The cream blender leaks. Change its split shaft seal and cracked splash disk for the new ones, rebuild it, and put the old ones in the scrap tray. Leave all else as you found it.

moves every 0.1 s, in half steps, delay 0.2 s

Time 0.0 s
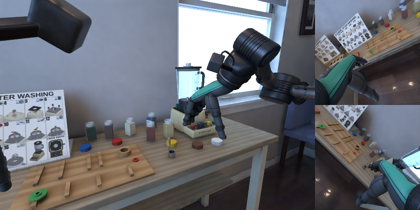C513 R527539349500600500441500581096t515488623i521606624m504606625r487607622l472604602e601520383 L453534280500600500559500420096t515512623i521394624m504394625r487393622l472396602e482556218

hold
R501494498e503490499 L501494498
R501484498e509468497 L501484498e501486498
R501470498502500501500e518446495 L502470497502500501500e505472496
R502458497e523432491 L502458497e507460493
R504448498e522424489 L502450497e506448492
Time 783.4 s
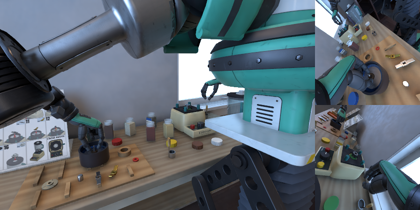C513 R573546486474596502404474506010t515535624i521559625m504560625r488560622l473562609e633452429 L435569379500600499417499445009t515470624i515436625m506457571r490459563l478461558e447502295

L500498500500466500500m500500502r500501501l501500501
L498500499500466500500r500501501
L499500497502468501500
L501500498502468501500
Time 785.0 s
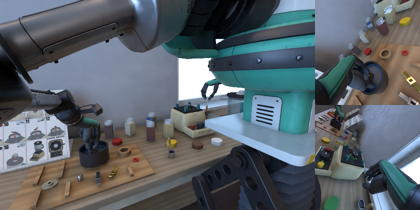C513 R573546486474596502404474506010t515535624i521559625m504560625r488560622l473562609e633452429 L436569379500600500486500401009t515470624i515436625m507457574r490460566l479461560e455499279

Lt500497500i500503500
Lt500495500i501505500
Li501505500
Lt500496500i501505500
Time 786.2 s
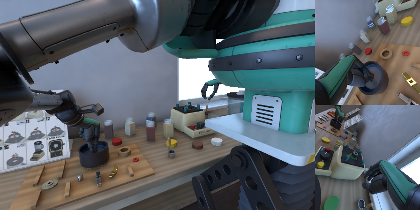C513 R573546486474596502404474506010t515535624i521559625m504560625r488560622l473562609e633452429 L436569379500600500487500401000t515461625i516446626m507457573r490460565l479461559e455499279

Lm500500497r500500497l501500497
Lm500500497r500500497
Lm500500497r500500497l501499498
Lm500500497r500500497l500500498
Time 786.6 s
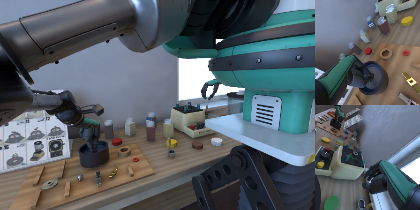C513 R573546486474596502404474506010t515535624i521559625m504560625r488560622l473562609e633452429 L436569379500600500487500401000t515461624i516446625m507457568r490460560l480461555e455499279

L500502500
Lm500500497r500499498l500500498
hold
hold
Lm500499498r499499499l500499499
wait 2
Lr500499499l500499499
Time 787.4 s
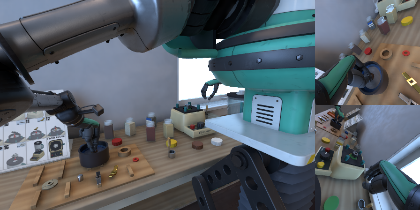C513 R573546486474596502404474506010t515535624i521559625m504560625r488560622l473562609e633452429 L436569379500600500487500401000t515461624i516447625m507455563r490458557l478459551e455499279

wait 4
L500498500
L501498498
L501496498
L500494500
L500492500
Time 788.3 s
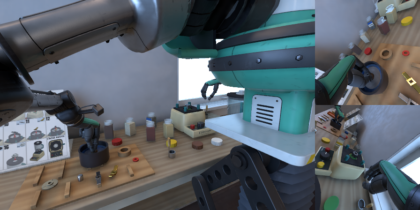C513 R573546486474596502404474506010t515535624i521559625m504560625r488560622l473562609e633452429 L436569379500600500487500401000t515461624i516447625m507455563r490458556l478459551e455500279

L500492500
L500492500
L500494500
L500494500
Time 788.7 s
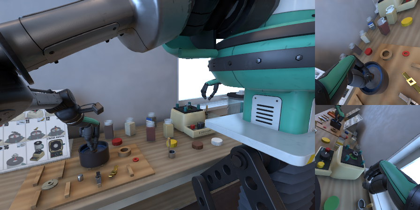C513 R573546486474596502404474506010t515535624i521559625m504560625r488560622l473562609e633452429 L436568379500600500487500401000t515461624i517447625m507455563r490458556l478459551e455499278

L500494500
hold
hold
hold
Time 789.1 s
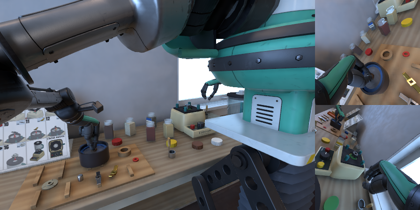C513 R573546486474596502404474506010t515535624i521559625m504560625r488560622l473562609e633452429 L436567379500600500487500401000t515461624i517447625m507455563r490458556l478459551e455499278

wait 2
L500496500
L500494500
L500488500
L500484500
L500476500
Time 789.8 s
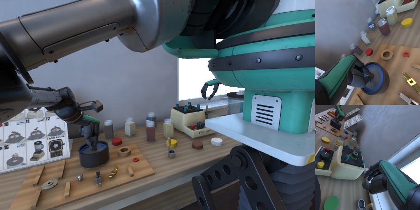C513 R573546486474596502404474506010t515535624i521559625m504560625r488560622l473562609e633452429 L436566379500600500487500401000t515461624i517447625m507455563r490458556l478459551e455499278

L500472500
L502468501
L503470499
L511474505
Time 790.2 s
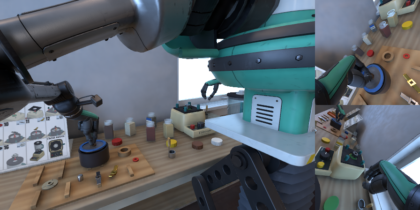C513 R573546486474596502404474506010t515535624i521559625m504560625r488560622l473562609e633452429 L436561379500600500487500401000t515461624i517447625m507455563r490458556l478459551e455499277

L520482509
L526488515
L527494516
L529496518
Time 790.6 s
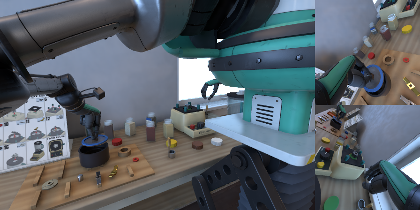C513 R573546486474596502404474506010t515535624i521559625m504560625r488560622l473562609e633452429 L439557381500600500487500401000t515461624i517447625m507455563r490458556l478459551e455498277

L530498516
L530498516e489488509
L527498516
L526498515
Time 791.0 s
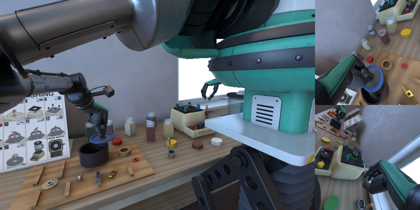C513 R573546486474596502404474506010t515535624i521559625m504560625r488560622l473562609e633452429 L445557384500600500487500401000t515461624i517447625m507455563r490458556l478459551e453497279

L526500515
L527500516t504483494i503516494r500499499
L526498518
L526498518
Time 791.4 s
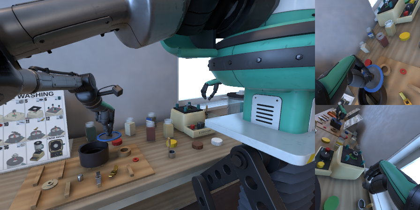C513 R573546486474596502404474506010t515535624i521559625m504560625r488560622l473562609e633452429 L450557388500600500487500401000t515461624i517446626m507455563r490458556l478459551e451495282

L529498518
L530500516t503485494i500518492
L529502515
L521512512
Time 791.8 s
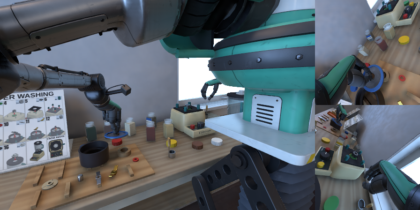C513 R573546486474596502404474506010t515535624i521559625m504560625r488560622l473562609e633452429 L456557391500600500487500401000t516460624i520446626m507455563r490457556l478459551e448493285

L514522507e490494515
L508530503
L504532501
L502528501t504484493
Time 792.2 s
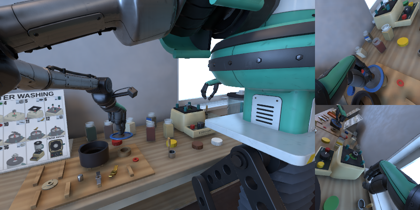C513 R573546486474596502404474506010t515535624i521559625m504560625r488560622l473562609e633453429 L459561393500600499487499401000t516460624i520447626m507455563r490457556l478459551e446493288

L502524501
L502520501
L500516500
L500510500
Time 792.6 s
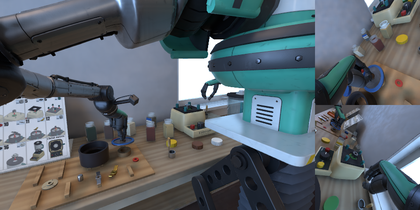C513 R573546486474596502404474506010t515535624i521559625m504560625r488560622l473562609e633452429 L459567393500600500487500401000t516460624i520447626m507455563r490457556l478459551e447496289

L500506500
Lt505484494i500517493
hold
hold
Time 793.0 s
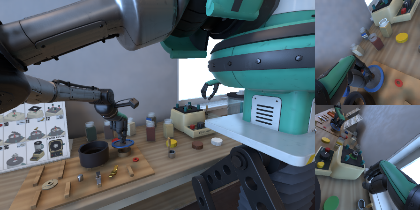C513 R573546486474596502404474506010t515535624i521559625m504560625r488560622l473562609e633452429 L459569393500600500487500401000t516460624i520447626m507455563r490457556l478459551e447497289

L500500500
L500502500
L500506500
L501508498
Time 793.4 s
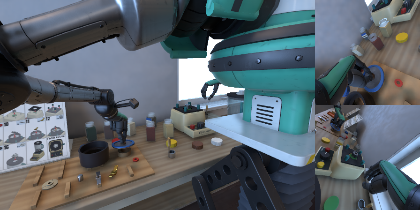C513 R573546486474596502404474506010t515535624i521559625m504560625r488560622l473562609e633452429 L459569393500600500487500401000t517461624i520447626m507455563r490457556l478459551e447497289

L501510498
L500510500t506483493i500517492
L500508500
L500508500
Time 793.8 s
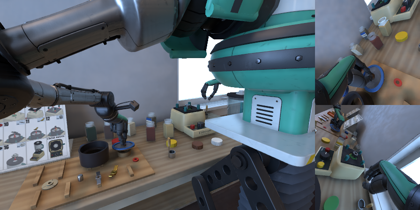C513 R573546486474596502404474506010t515535624i521559625m504560625r488560622l473562609e633452429 L459571393500600500487500401000t518461624i521447626m507455563r490457556l478459551e448499289

L500510500i496518491
L500510500
L500510500
L499510497
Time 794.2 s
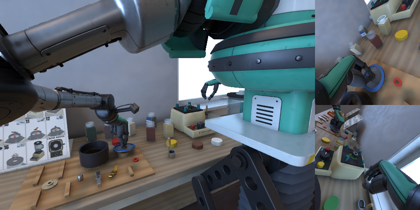C513 R573546486474596502404474506010t515535624i521559625m504560625r488560622l473562609e633452429 L459573393500600500487500401000t518461624i523447626m507455563r490457556l478459551e449500289

L500498500
Lt505483493i497516492
hold
Li496517492
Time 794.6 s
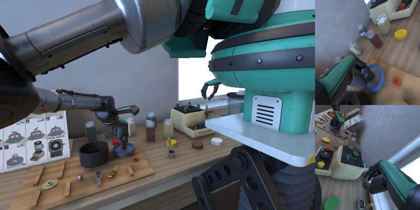C513 R573546486474596502404474506010t515535624i521559625m504560625r488560622l473562609e633452429 L459574393500600500487500401000t518461624i524448625m507455563r490457556l478459551e449500289

hold
hold
L499500497t507483494i502513495
L502500497
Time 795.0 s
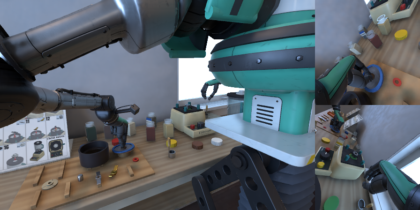C513 R573546486474596502404474506010t515535624i521559625m504560625r488560622l473562609e633452429 L459574393500600500487500401000t520462624i516447625m507455563r490457556l478459551e449500289

L505500496t501483494
L505500496t499485494i503515494
hold
L504498498
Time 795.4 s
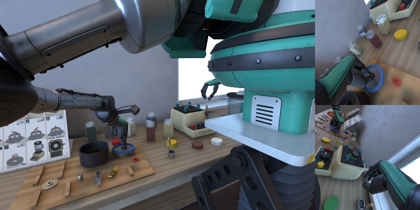C513 R573546486474596502404474506010t515535624i521559625m504560625r488560622l473562609e633452429 L460574392500600500487500401000t522460624i516446626m507455563r490457556l478459551e449500289

Lt498485494i502517493
hold
hold
Lt497486494
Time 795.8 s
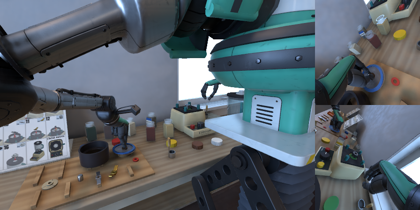C513 R573546486474596502404474506010t515535624i521559625m504560625r488560622l473562609e633452429 L460574392500600500487500401000t521460624i516446626m507455563r490457556l478459551e449500289

hold
L500500500
hold
L500502500
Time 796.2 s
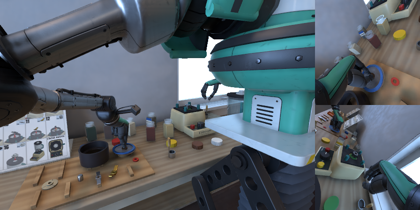C513 R573546486474596502404474506010t515535624i521559625m504560625r488560622l473562609e633452429 L460574392500600500487500401000t520460624i516446626m507455563r490457556l478459551e449500289

L500502500
L500502500t497485494
L500502500
L500498500
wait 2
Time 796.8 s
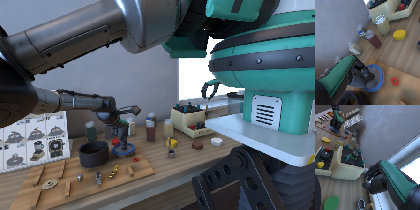C513 R573546486474596502404474506010t515535624i521559625m504560625r488560622l473562609e633452429 L460574392500600500487500401000t519461624i516446626m507455563r490457556l478459551e449500289

hold
hold
hold
L500500500t498486495i503516493
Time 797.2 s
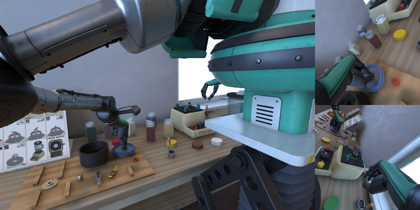C513 R573546486474596502404474506010t515535624i521559625m504560625r488560622l473562609e633452429 L460574392500600500487500401000t518461624i516446625m507455563r490457556l478459551e449500289

Lt499494498i501507497
Lt500501500i500499500
Li500499500
Lt500501500i500499500
Lt500502500i500498500
Lt500504500i500496500
Lt499510500i499489500m500499503r500502504l500500503
Lt498515500i499485500m500501504l500501503
Lt498514500i499486499m500501508r500502507l501502506
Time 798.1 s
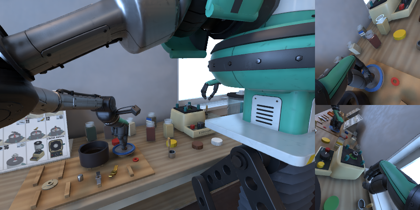C513 R573546486474596502404474506010t515535624i521559625m504560625r488560622l473562609e633452429 L460574392500600500487500401002t518465624i516442626m507455563r490457556l478459551e449500289

Lt498508500i499492500l500501504
Lm499500506r500500504l500500503
Li500499500r500500502l500500502
Lm500500502r500500502
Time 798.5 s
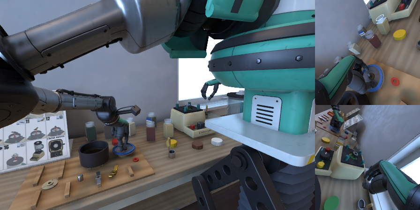C513 R573546486474596502404474506010t515535624i521559625m504560625r488560622l473562609e633452429 L460574392500600500487500401024t516480624i515426625m507456571r490460563l478460557e449500289

Lr500500502l501501502
L498498499
L498496499
L500494500
hold
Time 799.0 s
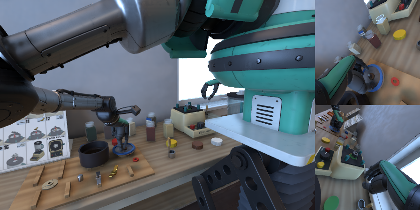C513 R573546486474596502404474506010t515535624i521559625m504560625r488560622l473562609e633452429 L460574392500600500487500401024t515481624i515426625m506456574r490460566l479461560e449500289

L501496498
L501498498
hold
hold
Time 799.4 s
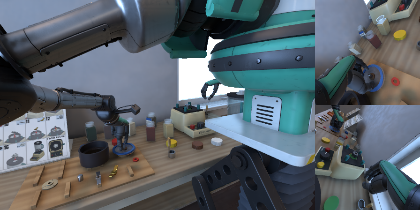C513 R573546486474596502404474506010t515535624i521559625m504560625r488560622l473562609e633452429 L460573392500600500487500401024t515481624i515426625m506456574r490460566l479461560e448499289

hold
Lt500502501i500497501
Lt499510502i499489502
Lt500520501i500478500
Lt500526498i500475497
Lt500521497i501482497
